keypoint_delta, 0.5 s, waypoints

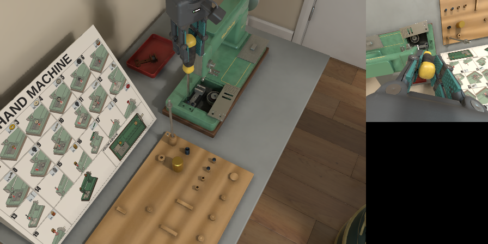R 8 602 624, 0 100 -1, -85 -1 -53, 27. Base. Camera 840, -1 82 57, 100 1 0

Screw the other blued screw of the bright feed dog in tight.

R500506499476499489527499512 B500500500
